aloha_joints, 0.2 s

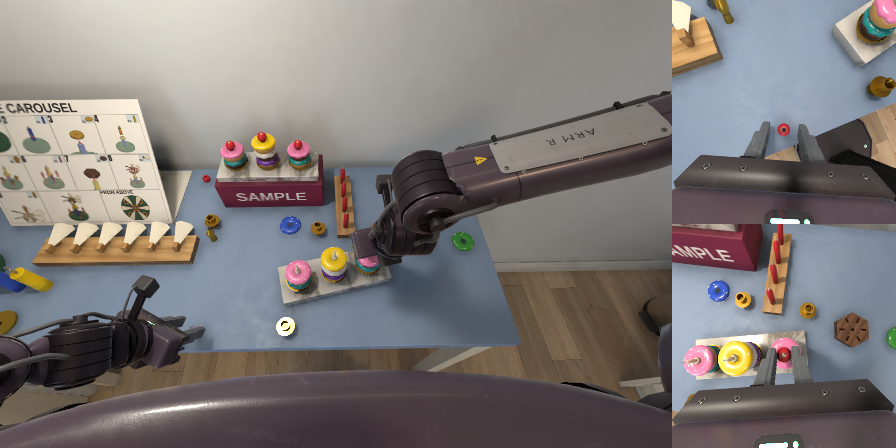R joints 104 34 -117 129 -62 -27 -12, 417 -86 118, 42 9 -90, 21 -98 -1, 20. L joints -53 37 33 141 -66 -33 -120, 281 282 52, 37 -19 -91, -46 -89 0, 39. Torso joints 756. Base. Head -2 56. Camera 124 -1 635, 56 -2 -83, -4 -100 0
[-0.925, 0.652, 0.572, 2.460, -1.158, -0.576, -2.101, 0.35, 1.817, 0.592, -2.047, 2.247, -1.088, -0.477, -0.208, 0.18, 0.756, 0.000, 0.000, 0.000, -0.036, 0.979]

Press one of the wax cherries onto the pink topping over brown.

[-0.925, 0.652, 0.572, 2.460, -1.157, -0.576, -2.101, 0.35, 1.806, 0.591, -2.054, 2.242, -1.079, -0.490, -0.215, 0.11, 0.756, 0.000, 0.000, 0.000, -0.037, 0.978]
